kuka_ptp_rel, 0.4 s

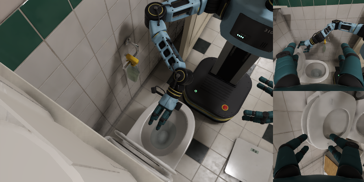R joints 94 42 -95 102 40 -63 -105, 654 -152 916, 82 0 -57, -57 1 -82, 56, tips 19 -36 131, 19 36 131, -19 36 131, -19 -36 131. L joints 63 39 -21 99 -63 80 -123, 468 92 1140, 5 -96 -27, -100 -4 -5, 112, tips 19 66 131, 19 -66 131, -19 -66 131, -19 66 131. Torso joints 561. Camera 850 -42 1806, -27 -27 -92, -57 82 -8

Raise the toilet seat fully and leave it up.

END
